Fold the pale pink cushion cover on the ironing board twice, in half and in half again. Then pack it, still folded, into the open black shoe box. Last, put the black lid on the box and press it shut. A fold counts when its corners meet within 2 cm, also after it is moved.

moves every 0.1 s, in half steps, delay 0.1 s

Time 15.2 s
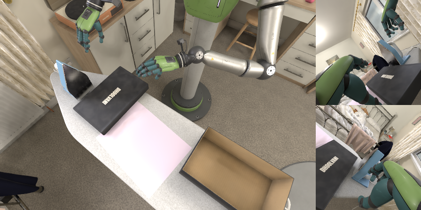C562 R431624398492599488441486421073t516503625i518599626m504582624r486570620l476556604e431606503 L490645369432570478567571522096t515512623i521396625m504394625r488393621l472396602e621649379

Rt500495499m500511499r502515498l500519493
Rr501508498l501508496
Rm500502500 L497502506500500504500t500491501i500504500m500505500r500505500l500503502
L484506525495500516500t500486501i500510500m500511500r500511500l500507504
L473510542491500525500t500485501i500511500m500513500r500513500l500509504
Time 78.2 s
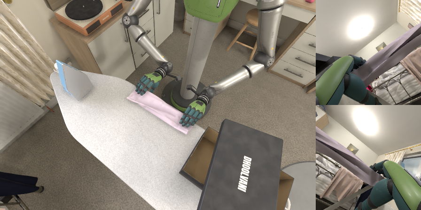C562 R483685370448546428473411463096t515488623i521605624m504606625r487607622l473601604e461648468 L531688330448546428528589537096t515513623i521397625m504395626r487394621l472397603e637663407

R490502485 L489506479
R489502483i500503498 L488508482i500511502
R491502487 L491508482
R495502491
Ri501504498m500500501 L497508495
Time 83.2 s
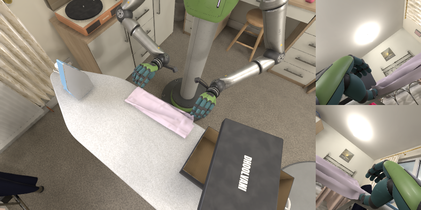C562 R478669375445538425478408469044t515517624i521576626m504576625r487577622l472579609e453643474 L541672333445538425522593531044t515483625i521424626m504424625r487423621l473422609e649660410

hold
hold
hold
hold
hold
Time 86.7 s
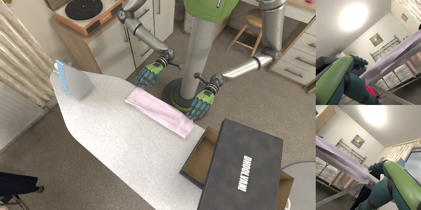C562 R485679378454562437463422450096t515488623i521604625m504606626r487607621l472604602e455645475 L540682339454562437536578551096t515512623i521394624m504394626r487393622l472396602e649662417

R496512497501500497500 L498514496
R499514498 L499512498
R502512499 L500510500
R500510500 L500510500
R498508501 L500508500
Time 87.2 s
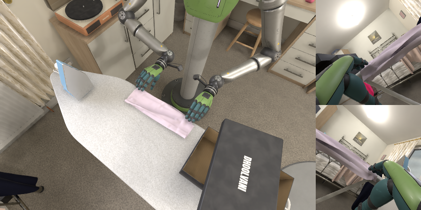C562 R485683377455565438462424448096t515488623i521604625m504606626r487607621l472604602e455645475 L540685338455564438538577552096t515512623i521394624m504394626r487393622l472396602e648662416

R500506500
R500504500i500501500 L500502500
hold
Rm500499500
hold
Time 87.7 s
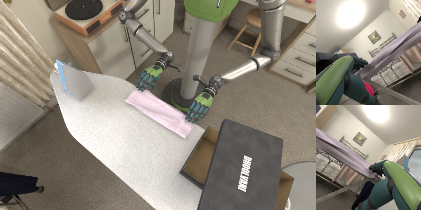C562 R485684377455564438462423448096t515488623i521607624m504608625r487607621l472604602e456646475 L540686338455564438538577552096t515512623i521394624m504393625r487393622l472396602e647663417

R496502497m500498500 L498500496
R494502494 L493502492
R493500492i500498501 L493502492
R497500495502500499500m500497501 Lm501501500
hold
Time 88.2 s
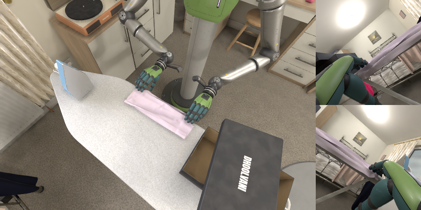C562 R484684377455564438462423448096t515488623i521607624m504608625r487607621l472604602e456646475 L539686337455564438538577552096t515512623i521394624m504393625r487393622l472396602e646663416

R500502500
hold
R496502493 L495500491m500501500
R490502485 L487500480
R484502479e497492486 L481502474
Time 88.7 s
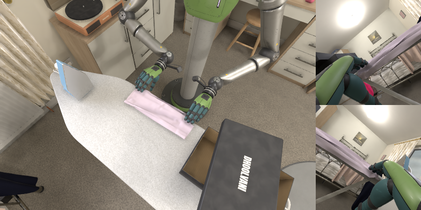C562 R484684376455564438462423448096t515488623i521606624m504607625r487607621l472604602e456645475 L539686336455564438538577552096t515513623i521394624m504393625r487393622l472396602e646663416

R483502477e496490484 L479500473
R483502477 L479500473
R483502477 L480500472
R483502477 L480500472
R483502477 L480502472
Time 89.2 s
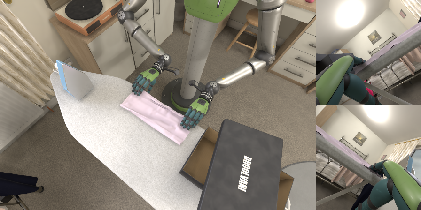C562 R480684370455564438462423448096t515488623i521606624m504607625r487607621l472604602e455644472 L533686329455564438538577552096t515513623i521394624m504393625r487393622l472396602e639664411

R486502483m500497501 L485500481m499501500
L493500492
hold
hold
R505480504 L505478504e517490486
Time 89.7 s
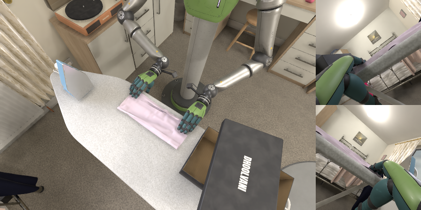C562 R477683367455564438462423448096t515488623i521606624m504606625r487607621l472604602e455643470 L530686325455564438538577552096t515513623i521394624m504394625r487393622l472396602e635664409

R508460511 L510456515m500501501
R520462525m500501500e489492508 L522462532
R528480539i500501500m500502499e495500512 L531482545m501500500
R535494547e502508517 L538494550
R536500551e506514520 L540500553
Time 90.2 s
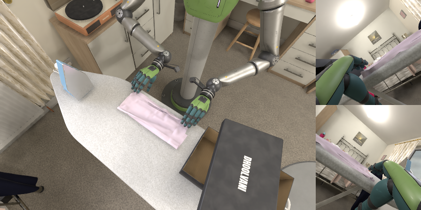C562 R481677372455565438462424448096t515488623i521605625m504605626r487607621l472604602e453642473 L535680331455564438538577552096t515512623i521394624m504395626r487393622l472396602e643662409

R538504550m500501500e508514519 L538504554m500499500
R536504549e509514516 L537502553
R534504545 L536502549
R528502539 L532502542
R517502523 L517502523
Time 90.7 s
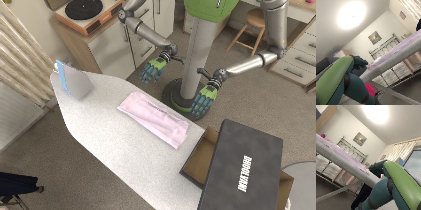C562 R491677386455565438462424448096t515488623i521606624m504607625r487607621l472604602e455645478 L545680345455564438538577552096t515512623i521394624m504394625r487393622l472396602e655659419

hold
L500500500
hold
hold
hold
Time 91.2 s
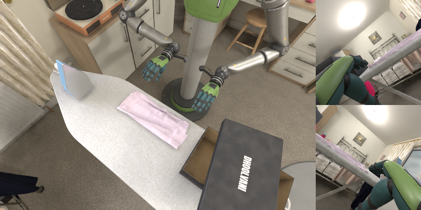C562 R493678389455565438462424448096t515488623i521606624m504607625r487607621l472604602e456647479 L548680348455564438538577552096t515512623i521394624m504393625r487393622l472396602e658659422

hold
hold
hold
hold
hold
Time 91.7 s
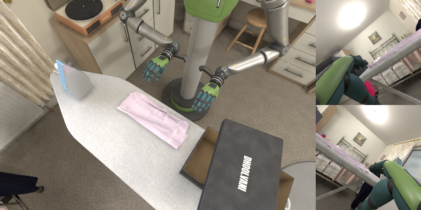C562 R493678389455565438462424448096t515488623i521606624m504607625r487607621l472604602e456647479 L547680348455564438538577552096t515512623i521394624m504393625r487393622l472396602e658659422

hold
hold
hold
hold
hold
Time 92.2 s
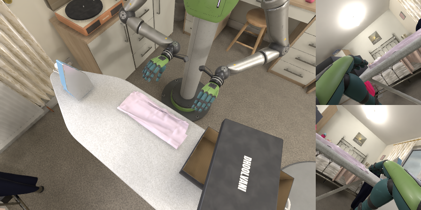C562 R493678389455565438462424448096t515488623i521606624m504607625r487607621l472604602e456647479 L547680348455564438538577552096t515512623i521394624m504393625r487393622l472396602e658659422

hold
hold
hold
hold
hold
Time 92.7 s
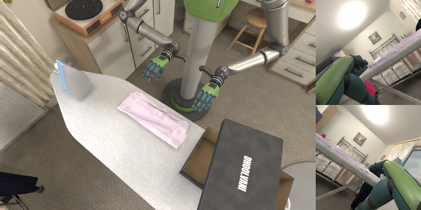C562 R493678389455565438462424448096t515488623i521606624m504607625r487607621l472604602e456647479 L547680348455564438538577552096t515512623i521394624m504393625r487393622l472396602e658659422

hold
hold
hold
hold
hold
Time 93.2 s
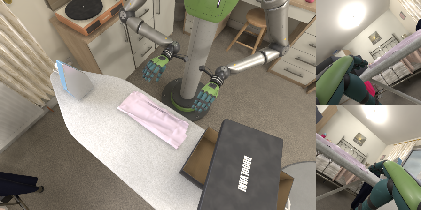C562 R493678389455565438462424448096t515488623i521606624m504607625r487607621l472604602e456647479 L547680348455564438538577552096t515512623i521394624m504393625r487393622l472396602e658659422

hold
hold
hold
hold
hold
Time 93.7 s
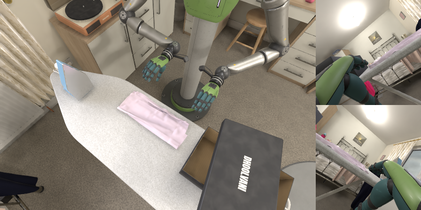C562 R493678389455565438462424448096t515488623i521606624m504607625r487607621l472604602e456647479 L547680348455564438538577552096t515512623i521394624m504393625r487393622l472396602e658659422

hold
hold
hold
hold
hold
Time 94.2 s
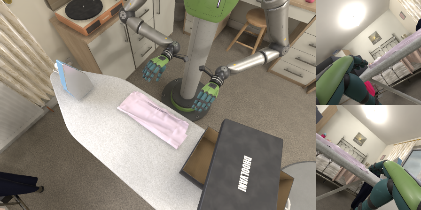C562 R493678389455565438462424448096t515488623i521606624m504607625r487607621l472604602e456647479 L547680348455564438538577552096t515512623i521394624m504393625r487393622l472396602e658659422

hold
hold
hold
hold
hold
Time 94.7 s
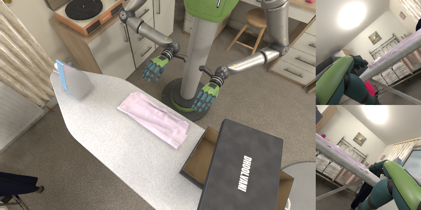C562 R493678389455565438462424448096t515488623i521606624m504607625r487607621l472604602e456647479 L547680348455564438538577552096t515512623i521394624m504393625r487393622l472396602e658659422

hold
hold
hold
hold
hold
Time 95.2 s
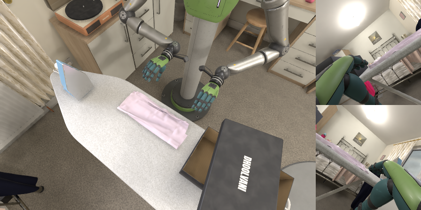C562 R493678389455565438462424448096t515488623i521606624m504607625r487607621l472604602e456647479 L547680348455564438538577552096t515512623i521394624m504393625r487393622l472396602e658659422

hold
hold
hold
hold
hold
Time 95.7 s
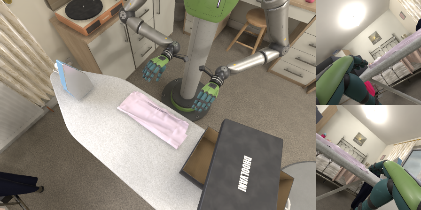C562 R493678389455565438462424448096t515488623i521606624m504607625r487607621l472604602e456647479 L547680348455564438538577552096t515512623i521394624m504393625r487393622l472396602e658659422

hold
R501482493505498497500t500509501i500492501m500495500r500494500l500496502
R501464486511496494500t500515501i500486501m500489500r500489500l501492504
R501450477515494490500t500515501i500486501m500488500r500488500l500492504e481474481
R502442474517494489500t500512500i500488500m500488500r500488500e480468475
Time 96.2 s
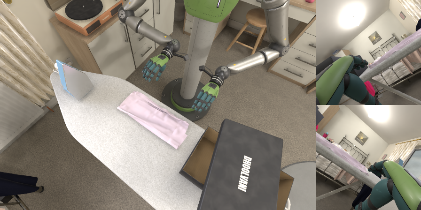C562 R493674387457568440461427444088t515496624i521597625m504602625r487601621l472600604e454645478 L547680348455564438538577552096t515512623i521394624m504393625r487393622l472396602e658659422

R503436467517494489500t500513500i500488500m500488500r500488500l500494503e481468469
R503436464518492488500t500514500i500489500m500488500r500488500l501493503e485468465
R507444458518490488500t500513500i500489500m500488500r500488500l501490502e490470460
R510454451519490490500t500510500i500488500m500488500r500488500l500487501e496472454
R514470445518488491500t500509500i500488500m500488500r500488500e502474453
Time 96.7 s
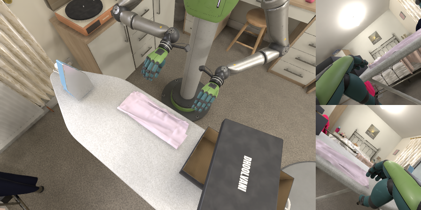C562 R494659378469581450458442431049t515517624i521579626m504582625r487582621l473588609e450637469 L547680348455564438538577552096t515512623i521394624m504393625r487393622l472396602e658659422

R513478441518488491500t500508500i500487500m500488500r500488500
R515482435519486492500t500509500i500487500m500488500r500488500l500494499
R517482430519486492500t500510500i500494500m500488500r500488500l500489500
R518482429519486492500i500496500m500492500r500495500l500488500
R518482429519486492500t500503499i500495499m500499499r500495500l500487500e516466441
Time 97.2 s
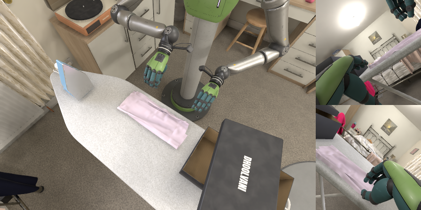C562 R499653362481591463463458417016t515530625i521560626m504563626r487563622l472573609e452630456 L547680348455564438538577552096t515512623i521394624m504393625r487393622l472396602e658659422

R518482429519486492500t500501500i500497500m500498500l500499500
R517484430519486492500m500499500r500497500l500496500
R516486432518486491500t501506499i500498499m500497500l500496500
R518490436518488491500t500501500i500500499m500498500l500497500
R522498436513490495500t500502499i500499499l501497500
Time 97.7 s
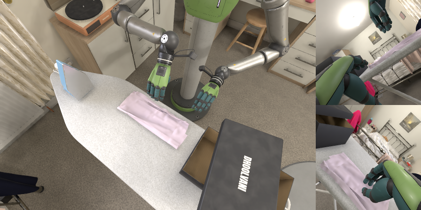C562 R504649344492597478472477407008t515535624i521557625m504559625r487558622l472562610e458622440 L547680348455564438538577552096t515512623i521394624m504393625r487393622l472396602e658659422

R527508436508490498500t500506498i500497499m500498499
R528522437506492499500t500501500i500501501m500499500e545488457
R529530439504494498500t500505499i500499500m500498499e547490461
R529534441504494498500t501508498i500497499m500497499
R529532444504492498500t500497501i500501500m500501500
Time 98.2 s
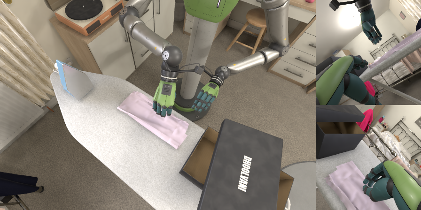C562 R511652327497599487479487403002t515539623i521556625m504557625r487557622l473560610e470617428 L547680348455564438538577552096t515512623i521394624m504393625r487393622l472396602e658659422

R527530449503492501500m500501501
R525530454503494501500m500502501e549486469 L499500498
R521532464502496499500e539478475 L493502492
R513532473e528480480 L487504484
R505530484e518486488 L482504480
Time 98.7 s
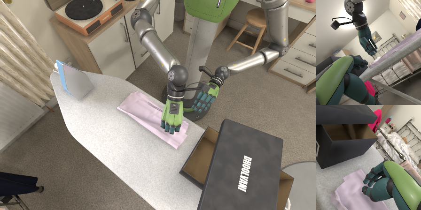C562 R518661314499600491485490402005t515537624i521556625m504557625r487557622l473559610e484614419 L547680348455564438538577552096t515512623i521394624m504394625r487393622l472396602e657659422

R504530491e511490492 L481504478
R503528496e507494496 L481502478
R500524500e504498498 L482504480
R498522501 L483502482
R500518500 L487502484
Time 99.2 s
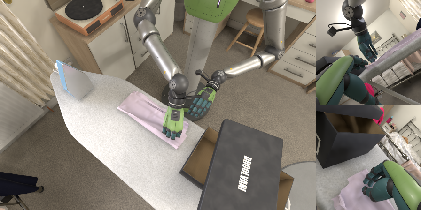C562 R519669311499600490485490402005t515537624i521556625m504557625r487557622l473559610e487611417 L542681342455564438538577552096t515512623i521394624m504393625r487393622l472396602e652661418

L493502490
hold
hold
hold
R500502500
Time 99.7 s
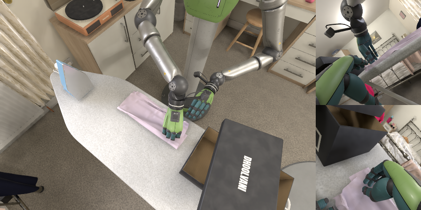C562 R519671311499600490485490402005t515537624i521556625m504557625r487557622l473559610e488613417 L540682340455564438538577552096t515512623i521394624m504393625r487393622l472396602e649662416

R500504500
R500504500
R500506500
hold
hold
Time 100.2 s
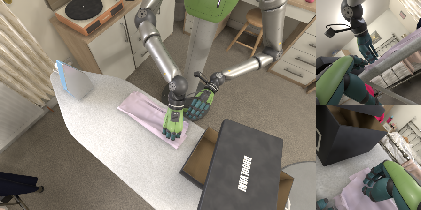C562 R519671311499600490485490402005t515537624i521556625m504557625r487557622l473559610e488613417 L540682340455564438538577552096t515512623i521394624m504393625r487393622l472396602e649662416

Rt500500501 L493506492
L489514483
R498506501 L486514478
L487512480
L486508483e485502485
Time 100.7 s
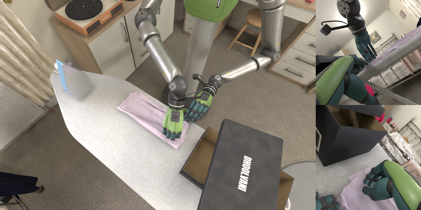C562 R519671311499600490485490402004t515537625i521556625m504557625r487557622l473559610e488613417 L538684337455564438538577552096t515512623i521394624m504393625r487393622l472396602e646663415

L487508484
L490510485
L492510489
Rt500499500 L495510491
L496506493
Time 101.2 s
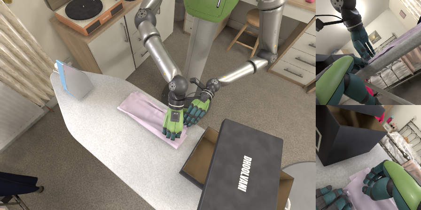C562 R519671311499600490485490402004t515537625i521556625m504557625r487557622l473559610e488613417 L535686333455564438538577552096t515512623i521394624m504393625r487393622l472396602e642664413

L498504496
Rt500498500
Lm500502500
hold
hold
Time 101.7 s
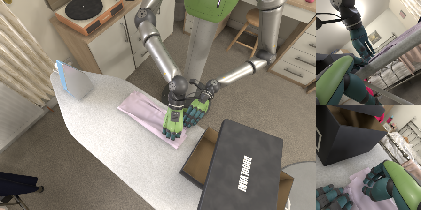C562 R519671311499600490485490402005t515537624i521556625m504557625r487557622l473559610e488613417 L535687332455564438538577552096t515512623i521394624m504392625r487393622l472396602e641664413

L503502505i500501500m499503501
L507502510
L510502510
L510502510m500504501
L510502510i500502501m500505501
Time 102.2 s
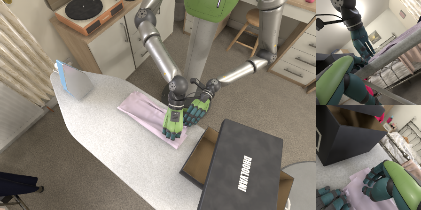C562 R519671311499600490485490402005t515537624i521556625m504557625r487557622l473559610e488613417 L536687334455564438538577552096t515512623i521393624m504392625r487393622l472396602e643664414

L510502510
L510502510m500505501
L509502513m500506501
L509502513
L510504510m501506501
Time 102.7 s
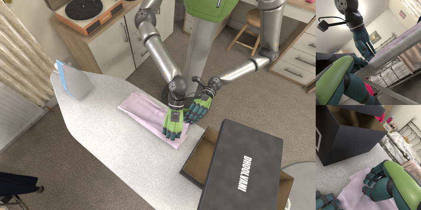C562 R519671311499600490485490402005t515537624i521556625m504557625r487557622l473559610e488613417 L538687337455564438538577552096t515512623i521394624m504392625r487393622l472396602e646663416

L507504505
hold
Li500502501m500507501
hold
Rt500498501 L501500502
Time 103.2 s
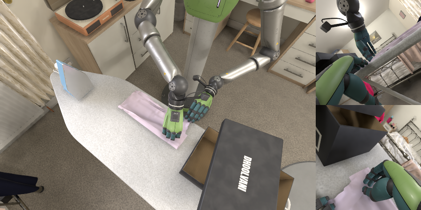C562 R519671311499600490485490402005t515537624i521556625m504557625r487557622l473559610e488613417 L540687338455564438538577552096t515512623i521394624m504392625r487393622l472396602e647663418

L502490504i499502500
L503482505m500507500
L508480511i500499499
L515482519i500496499m500497500e525488500
L518486525i501494498m500494500
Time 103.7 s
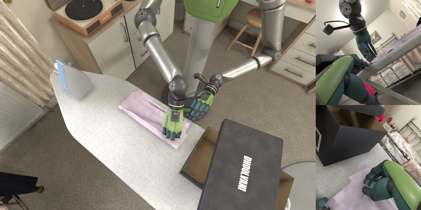C562 R519671311499600490485490402005t515537625i521556625m504557625r487557622l473559610e488613417 L541684340455564438538577552096t515512623i520400626m504400625r487393622l472396602e649662418

Rt500498500 L517488523
L509492513
hold
L499500498
hold
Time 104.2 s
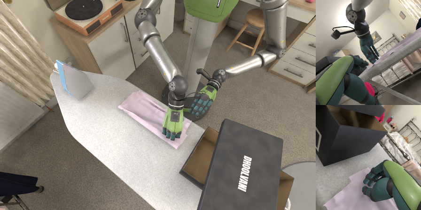C562 R519671311499600490485490402005t515537624i521556625m504557625r487557622l473559610e488613417 L544681344455564438538577552096t515512623i521397625m504394626r487393622l472396602e654660419

hold
hold
R500488500
R499470503
R493456513t500500501
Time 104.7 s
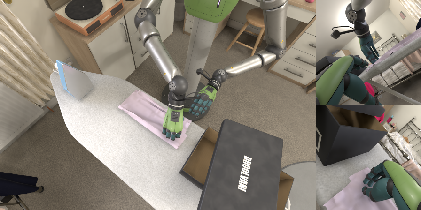C562 R519670311499600490485490402006t515536624i521556625m504557625r487557622l473559610e487612417 L544681344455564438538577552096t515512623i521397625m504394626r487393622l472396602e654660419

R488452525498502501500t500498500i500504500m500503500r500504500l500504500
R481460537495506503500t500492500i500510501m500509500r500508500l500507500
R477470551488512504500t500487499i500514500m500514500r500514500l499512500
R471476561488514504500t500483500i500517500m500515500r500517500l500512500e433498536
R469476564488514504500t500482500i500518500m500516500r501512500l500516500
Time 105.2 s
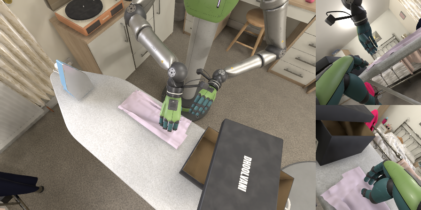C562 R515659319497599486481485403021t515529625i521565626m504565625r487565622l473567610e475610422 L544681344455564438538577552096t515512623i521397625m504394626r487393622l472396602e654660419

R470472562490514503500t500482500i500518500m500518500r500514500l500517500
R471474564490512503500t500482500i500518500m500519500r500516501l501516498
R471474564490512503500t500483500i500517500m500519500r500519501l500518495
R470476566490514503500t500484499i500517499m500518500r500518499l500513495e454498541
R469476564490514503500t500487498i500512499m500513500r500516499l499511495e459496538
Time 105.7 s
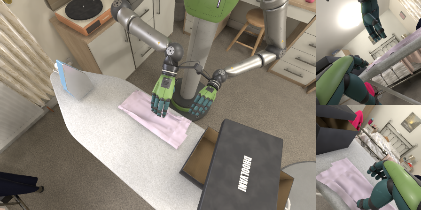C562 R507652336491597476470474408077t515501625i521594626m504593626r487591623l473592608e460611433 L544681344455564438538577552096t515512623i521397625m504394626r487393622l472396602e654660419

R471478564489512506500r500509499l500507497e462498539
R472490565488512507500r500505500
R473502569486512508500
R475514568482512509500r500501500
R475522568482514512500
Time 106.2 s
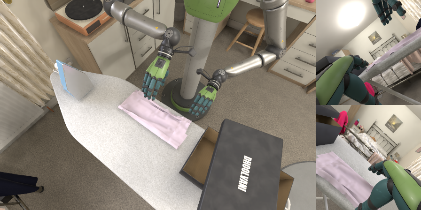C562 R499648354483592466461462417096t515488623i521604625m504606626r487607622l472604602e449612445 L544681344455564438538577552096t515512623i521397625m504394626r487393622l472396602e654660419

R476528570482514512500e483526541
R478528569482512512500e486522542
R477528567482512512500e489526542
R477528567482512512500e491530543 L499500498
R479528559482512509500e495530537 L490502490
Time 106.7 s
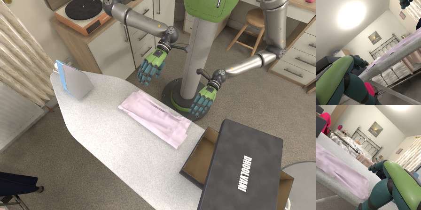C562 R492654372469582452457443430096t515488623i521604625m504606626r487607622l472604602e445619456 L544681344455564438538577552096t515512623i521397625m504394626r487393622l472396602e654660419

R485532549482510509500e502528529 L482502480
R492544536485506510500e509530520 L476504472
R499556523487502509500e512534514 L472504470
R502558512489500508500e517532507 L473504471
R505552509490500507500e517528502 L476504472
